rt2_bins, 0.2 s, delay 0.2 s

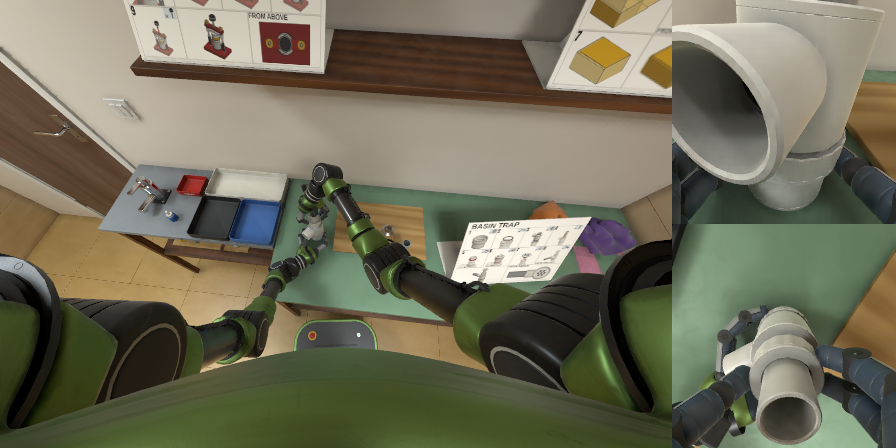R 542 77 949, 0 -1 -100, 45 -89 1, 43, tips 0 -30 144, 12 30 146, -12 30 146. L 538 80 827, 94 -26 -24, -27 -96 0, 53, tips 0 37 145, 12 -35 146, -12 -31 146. Base. Camera 98 -1 1764, 46 -1 -89, -2 -100 0

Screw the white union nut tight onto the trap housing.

0 128 128 128 128 128 60 199 128 128 128 128 128 128 128 128 128 128 128 128 128 128 128 178 128 128 128 128 128 128 128 128 128 128 128 128
